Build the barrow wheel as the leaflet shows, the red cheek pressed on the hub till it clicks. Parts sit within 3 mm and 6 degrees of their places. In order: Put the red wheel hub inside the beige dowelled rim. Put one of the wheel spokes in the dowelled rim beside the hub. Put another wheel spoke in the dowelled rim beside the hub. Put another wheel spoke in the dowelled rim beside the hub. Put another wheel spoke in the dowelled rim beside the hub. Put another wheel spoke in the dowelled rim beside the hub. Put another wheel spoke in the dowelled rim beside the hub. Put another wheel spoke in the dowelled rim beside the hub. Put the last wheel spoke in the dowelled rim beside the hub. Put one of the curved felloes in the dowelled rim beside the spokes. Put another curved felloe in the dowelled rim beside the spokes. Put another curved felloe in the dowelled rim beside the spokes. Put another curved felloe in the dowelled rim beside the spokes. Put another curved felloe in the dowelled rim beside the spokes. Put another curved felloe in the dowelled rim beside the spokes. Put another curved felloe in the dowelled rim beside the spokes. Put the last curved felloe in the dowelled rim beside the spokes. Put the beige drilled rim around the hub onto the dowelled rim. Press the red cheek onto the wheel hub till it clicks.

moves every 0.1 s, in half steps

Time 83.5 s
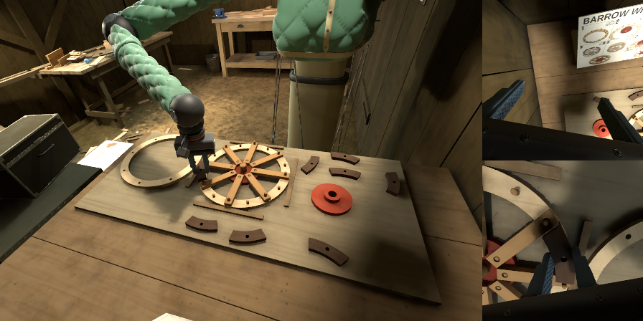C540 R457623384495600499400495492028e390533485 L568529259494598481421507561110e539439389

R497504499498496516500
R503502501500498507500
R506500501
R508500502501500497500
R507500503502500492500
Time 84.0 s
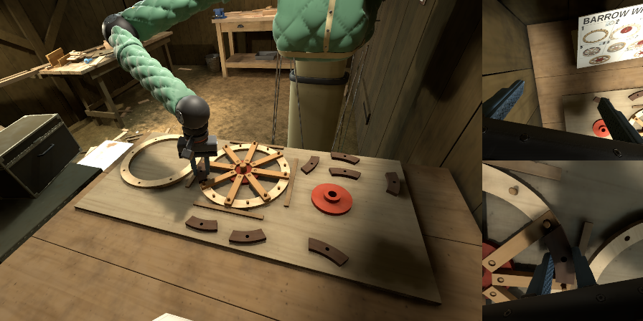C540 R457624384491600499401491490028e391534483 L568529259494598481421507561110e539439389

R506500501501500487500
R503502501498500487500
R503506501499500491500
R503508501501500494500
R503508501
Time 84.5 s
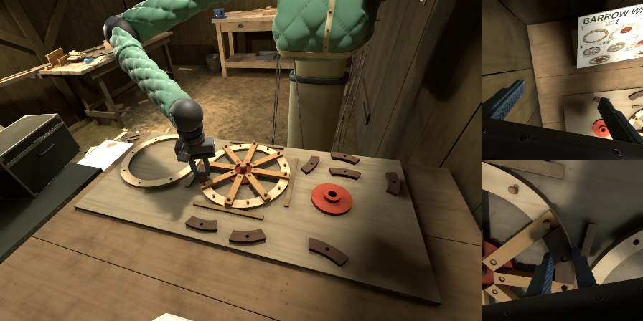C540 R457626384500600500400500490028e391535485 L568529259494598481421507561110e539439389

hold
R504500502
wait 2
R504498502500500500515
R504498502500500500510e504498488
hold
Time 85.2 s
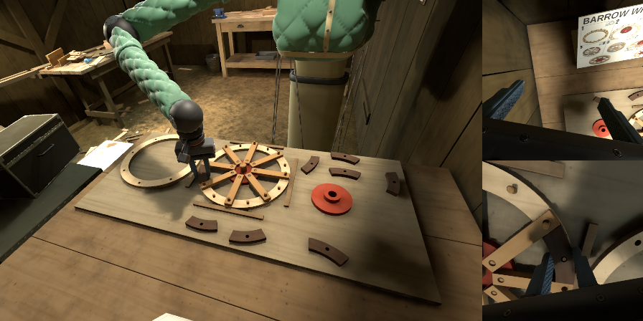C540 R457627384500600500400500490029e391535485 L567529259494598481421507561110e539439389

hold
R503494501
R501482502
R501470497500498500504
R504454485500488500500
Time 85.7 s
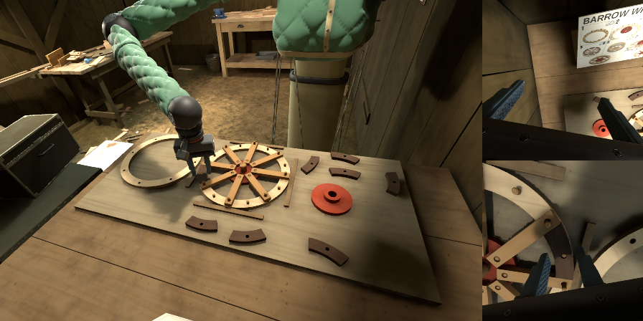C540 R457623384500600500401500489042e390533485 L568529259494598481421507561110e539439389

R508450468500476500500
R509464446498460501500
R511482427500446500500
R512492415500436500500
R512496410500432500500
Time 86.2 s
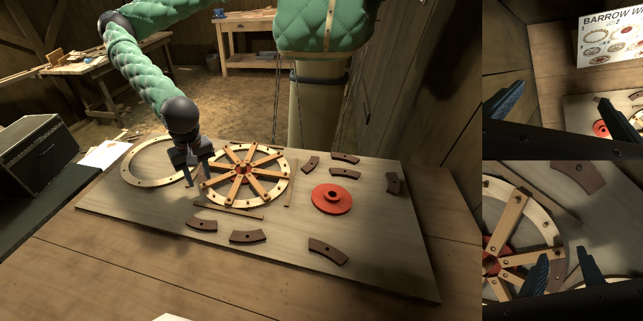C540 R460617365501600500416501445042e394530472 L568529259494598481421507561110e539439389

R512496407498430501500e541494410
R513496409498430501500
R512496415498434501500
R512502424498440501500
R510514443498454501500
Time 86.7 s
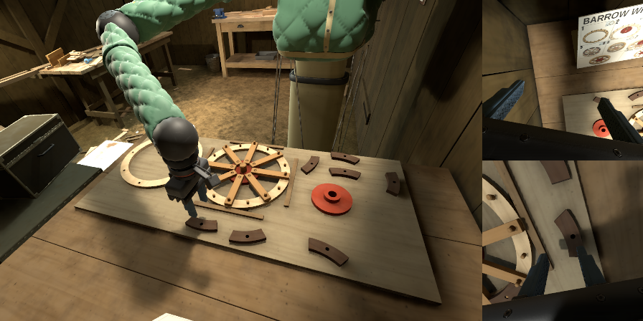C540 R462618342500600500463500407042e404528452 L568529259494598481421507561110e539438389

R506522462500470500500
R505522482500484500500
R503516493
hold
hold
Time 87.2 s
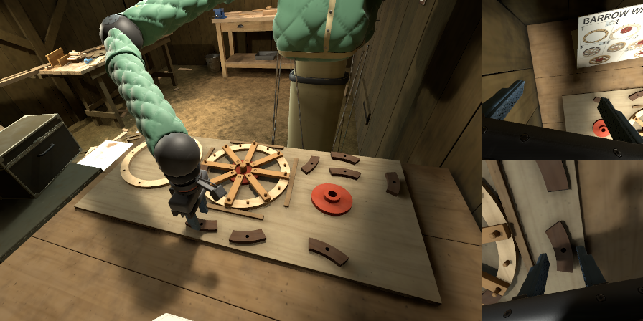C540 R463623338500600500473500404042e408531447 L567529259494598481421507561110e539438389

hold
hold
R503510501
R501522502
R501528502
R501526502
